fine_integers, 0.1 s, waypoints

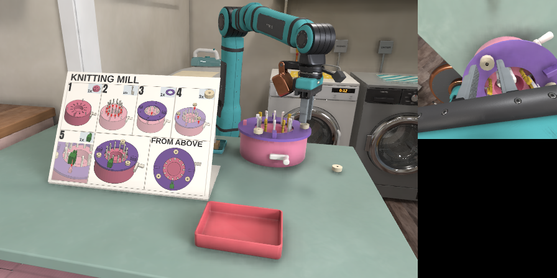R 549 305 130, 0 0 -100, 93 -37 0, 32. Camera 1497 212 399, -92 -20 -35, -21 98 1
54858,30486,12995,25939,17670,-56,3201

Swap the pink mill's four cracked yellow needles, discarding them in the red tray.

54859,30487,11595,25853,17800,-47,3201
